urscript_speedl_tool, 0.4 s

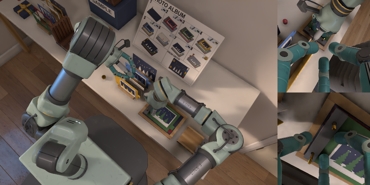R 92 960 380, -10 99 11, 77 15 -62, 39, tips 0 -28 147, 23 14 146, -24 14 146. L -17 767 442, 66 67 -34, 26 -63 -73, 19, tips 0 18 147, 15 -9 147, -15 -9 147. Base. Camera 1802, 2 91 42, 100 -2 0

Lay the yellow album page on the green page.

speedl(in_tool([0.001, -0.004, -0.059, 0.00, 0.00, 0.00]), a=5) # right
rq_move(183) # right
set_thumb([0.000, 0.000, 0.000]) # right
set_index([0.000, 0.000, 0.000]) # right
set_middle([0.000, 0.000, 0.000]) # right
speedl(in_tool([0.000, 0.000, 0.000, 0.00, 0.00, 0.00]), a=5) # left
rq_move(220) # left
set_thumb([0.000, 0.000, 0.000]) # left
set_index([0.000, 0.000, 0.000]) # left
set_middle([0.000, 0.000, 0.000]) # left
set_base([0.000, 0.000, 0.000])
